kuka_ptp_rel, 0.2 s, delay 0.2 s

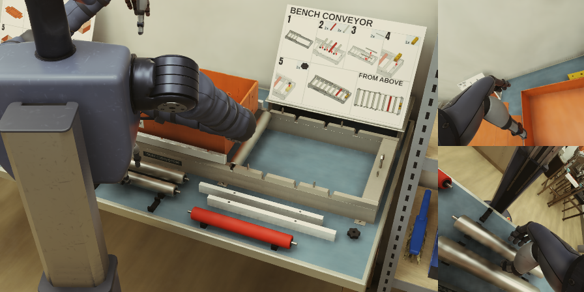R joints 36 28 -73 113 66 -93 -81, 291 -59 50, 22 -9 -97, -90 37 -24, 47, tips 15 16 124, 21 78 126, 4 78 125, -13 78 121, -28 80 110. L joints 73 -6 -51 81 25 -108 55, 587 -85 374, 0 0 -100, -100 0 0, 96, tips 15 12 123, 21 -106 124, 4 -106 125, -13 -107 122, -28 -104 102. Torso joints 804. Base. Camera -959 -361 1132, 78 3 -62, 3 -100 -2

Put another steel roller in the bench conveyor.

R: PTP_REL {A1 -0.25, A2 0.04, A3 -0.21, A4 -0.61, A5 -0.32, A6 0.51, A7 -0.55}
R: GRIP(46.6)
